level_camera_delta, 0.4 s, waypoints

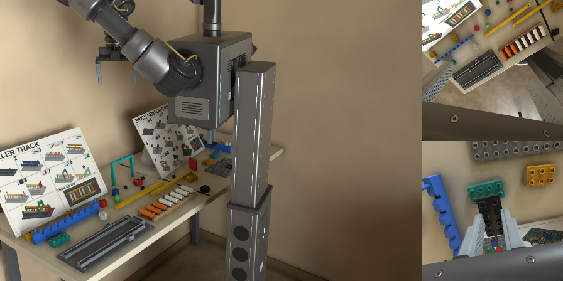R 12 766 1988, 0 100 1, -47 1 -88, 25. L -329 344 1479, 0 100 0, 99 0 13, 110. Base. Camera 855, 1 36 93, 100 -2 0

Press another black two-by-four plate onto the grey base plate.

R537528403499509500475 L500500500 B500500500
